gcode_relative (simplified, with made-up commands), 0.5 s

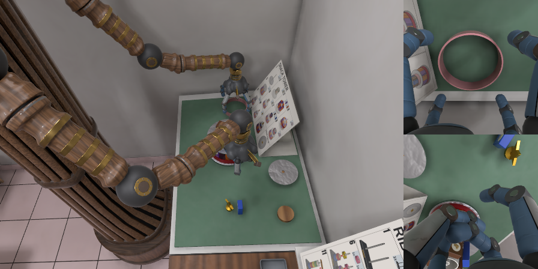R 669 -97 188, 1 1 -100, -97 24 -1, 0, tips 0 20 148, 35 -1 179, 0 -24 109, -35 0 179. L 684 375 72, 0 0 -100, -70 -72 0, 162, tips 0 91 179, 91 0 179, 0 -91 179, -91 0 179. Base. Camera 602 -698 1195, -8 60 -79, 100 0 -9

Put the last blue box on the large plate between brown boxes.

T1 G91 G1 X-9.7 Y-108.2 Z-49.7 A-0.2 B0.3 C11.9 S0.0
T1 M100 (thumb) 0.0 0.2 1.1
T2 G91 G1 X0.0 Y-0.4 Z0.1
